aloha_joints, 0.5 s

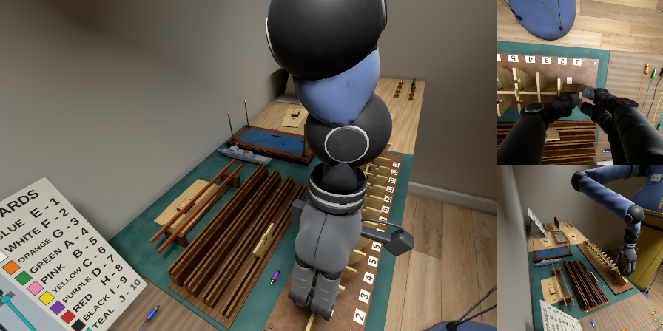R joints 78 11 -107 105 -69 -19 104, 575 142 124, 3 11 -99, 21 97 11, 0, tips 0 -11 176, 15 10 177, -15 10 178. Torso joints 876. Base. Camera 571 337 509, 34 -73 -59, -93 -34 -12
[1.361, 0.188, -1.859, 1.840, -1.196, -0.326, 1.819, 0.00, 0.000, -0.011, 0.176, 0.015, 0.010, 0.177, -0.015, 0.010, 0.178, 0.876, 0.000, 0.000, 0.000]

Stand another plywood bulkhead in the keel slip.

[1.341, 0.188, -1.869, 1.818, -1.179, -0.340, 1.795, 0.00, 0.000, 0.012, 0.164, 0.015, -0.008, 0.168, -0.015, -0.010, 0.168, 0.876, 0.000, 0.000, 0.000]
